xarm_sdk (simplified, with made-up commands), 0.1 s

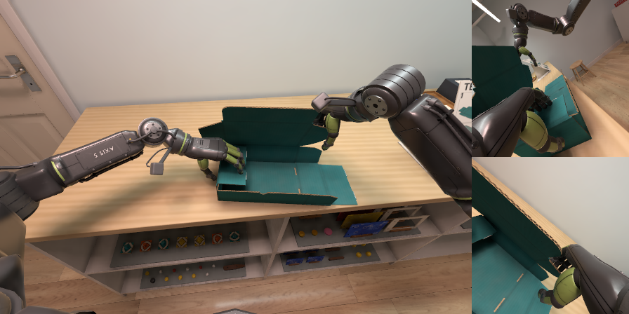R 556 -119 1027, 5 1 -100, 96 28 5, 50, tips 15 14 124, 21 79 125, 4 80 125, -13 80 122, -27 82 109. L 468 120 924, 9 -38 -92, -22 90 -39, 69, tips 15 -5 125, 21 -88 125, 4 -89 125, -12 -89 122, -27 -90 109. Base. Head 12 46. Camera 102 17 1383, 68 14 -72, 20 -98 0
right.set_servo_cartesian([556.3, -119.0, 1026.8, 177.0, 0.2, 106.4])
right.set_gripper_position(443)
right.move_thumb(15.2, 14.4, 124.2)
right.move_index(20.6, 79.3, 125.4)
right.move_middle(3.6, 79.7, 125.4)
right.move_ring(-12.5, 79.6, 121.5)
right.move_little(-27.4, 81.9, 109.1)
left.set_servo_cartesian([467.5, 119.7, 924.0, -157.3, -0.1, -166.5])
left.set_gripper_position(608)
left.move_thumb(15.1, -5.2, 124.5)
left.move_index(20.8, -88.4, 125.5)
left.move_middle(3.8, -89.4, 125.4)
left.move_ring(-12.4, -89.3, 122.0)
left.move_little(-27.3, -90.1, 108.9)
base.move(0.0, 0.0, 0.0)
head.move(11.5, 45.9)

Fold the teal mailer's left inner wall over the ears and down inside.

right.set_servo_cartesian([556.3, -119.0, 1026.7, 177.0, 0.2, 106.4])
right.set_gripper_position(438)
right.move_thumb(15.3, 14.4, 124.3)
right.move_index(20.5, 78.5, 125.4)
right.move_ring(-12.5, 79.7, 121.6)
right.move_little(-27.4, 81.7, 109.1)
left.set_servo_cartesian([466.0, 117.2, 919.0, -159.4, -0.1, -168.5])
left.set_gripper_position(602)
left.move_thumb(15.2, -5.0, 124.5)
left.move_index(20.8, -88.0, 125.4)
left.move_middle(4.1, -88.4, 125.6)
left.move_ring(-12.4, -89.5, 122.0)
left.move_little(-27.3, -90.8, 108.9)
base.move(0.0, -0.1, 0.0)
